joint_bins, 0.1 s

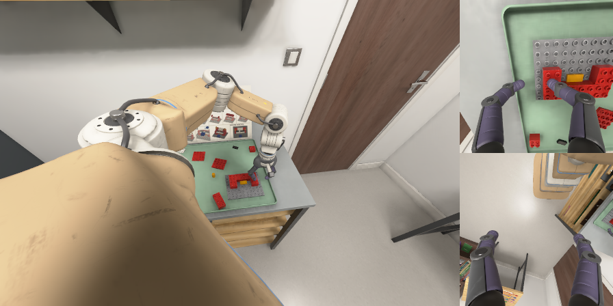R joints 150 27 -104 113 -83 54 84, 282 -202 419, 0 0 -100, 0 100 0, 126, tips 0 -74 146, 0 74 147. L joints 84 42 -107 90 -69 -4 113, 389 331 42, -1 0 -100, -91 42 1, 38, tips 0 27 145, 0 -28 146. Torso joints 562. Base. Head 58 46. Camera 59 67 613, 37 59 -72, 84 -54 0

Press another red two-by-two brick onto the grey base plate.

128 128 128 128 128 128 128 255 128 128 128 128 128 128 130 129 129 130 126 129 129 81 128 128 128 128 128 128 128 128 128 128 128 128
